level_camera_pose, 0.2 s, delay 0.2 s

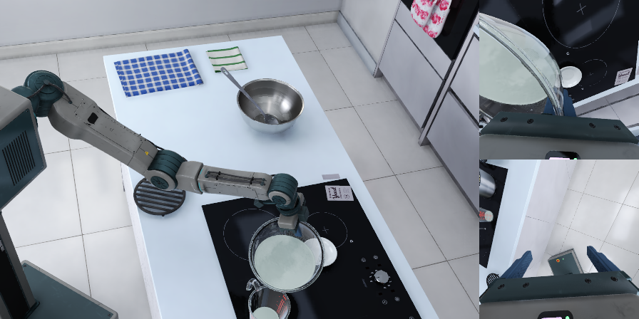R -437 1217 476, 33 94 -2, -71 24 -66, 110. L 292 1388 965, 36 93 1, 30 -13 94, 9. Camera 1578, 6 75 66, 100 -8 0
R391804369533594498429524434110 L573847491536593501530487594009

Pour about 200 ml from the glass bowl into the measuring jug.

R390804369534594497429524434110 L572845491535594498531491595000
